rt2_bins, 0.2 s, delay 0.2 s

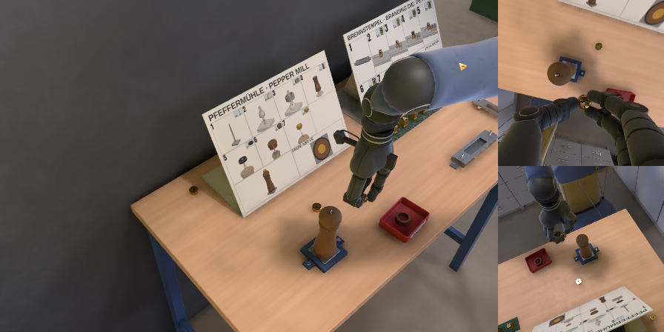R 610 -276 206, -1 0 -100, 20 -98 0, 11, tips 0 -15 173, 15 20 177, -15 17 176. Base. Camera 237 337 1034, 53 -43 -73, -63 -77 -1

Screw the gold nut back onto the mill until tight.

0 138 147 127 129 127 178 255 128 128 128 128 128 128 128 128 128 128 128 128
